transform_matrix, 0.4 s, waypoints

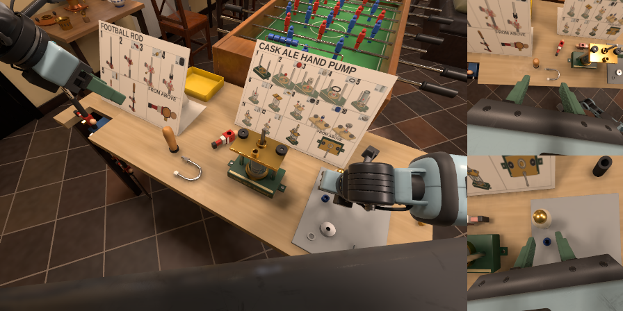R 407 -309 63, 39 -19 -90, -44 -90 0, 40. L 543 207 324, 35 -36 -87, -71 -71 0, 60. Base. Camera 174 -7 581, 58 -6 -81, -10 -100 0
right matrix: 0.809 -0.438 0.393 0.407 -0.393 -0.899 -0.195 -0.309 0.438 0.003 -0.899 0.063; gripper: 0.040
left matrix: 0.612 -0.709 0.351 0.543 -0.613 -0.705 -0.355 0.207 0.500 0.002 -0.866 0.324; gripper: 0.060
base: 0.000 0.000 0.000

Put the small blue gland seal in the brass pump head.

right matrix: 0.811 -0.431 0.395 0.406 -0.388 -0.902 -0.189 -0.307 0.437 0.000 -0.899 0.023
left matrix: 0.611 -0.709 0.352 0.543 -0.613 -0.705 -0.356 0.207 0.500 0.002 -0.866 0.324
